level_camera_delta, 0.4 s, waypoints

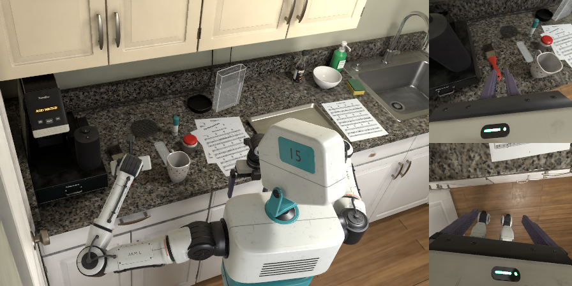R 286 1337 1139, 0 100 0, 98 0 19, 128. L -154 1255 1158, -8 72 68, 97 -11 23, 22. Base. Camera 1402, 8 69 72, 99 -12 0

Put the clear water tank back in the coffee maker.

R501500501500500500500 L501500503500500500500 B579492383
